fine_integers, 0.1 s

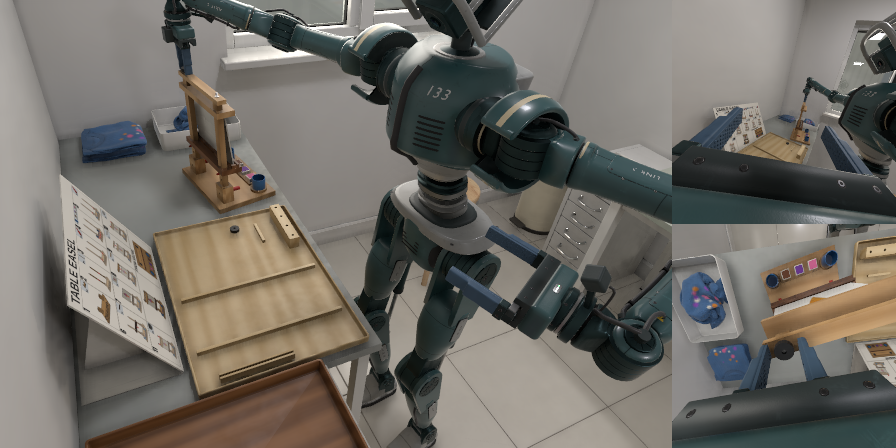R 396 -666 357, -2 1 -100, -2 100 1, 38. L 301 380 443, 34 -93 14, -94 -35 0, 110. Base. Camera 750 706 876, -43 -66 -61, -86 51 6
39625,-66648,35712,293,-31250,-176,3846,30136,38014,44261,13452,-9362,15443,11000,0,0,0

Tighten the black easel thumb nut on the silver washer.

39623,-66666,35741,307,-31254,-164,3846,30136,38010,44264,13453,-9363,15444,11000,-3,-5,0
